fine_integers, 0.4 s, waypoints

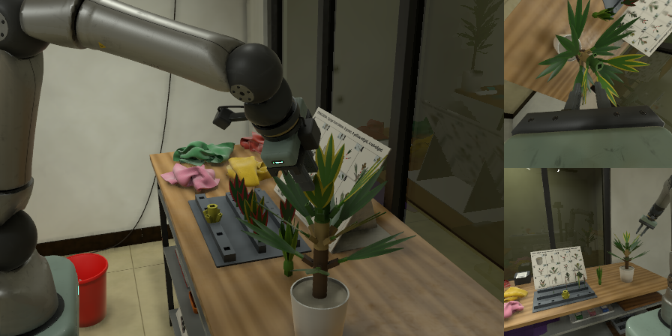R 536 -190 380, 49 30 -82, 44 72 53, 26. Base. Camera 230 -918 703, 26 89 -37, 96 -29 -2
53628,-18964,37977,8227,25449,6372,2569,0,0,0

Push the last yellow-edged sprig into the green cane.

51351,-18193,40324,7506,26233,5913,2569,1,-64,0
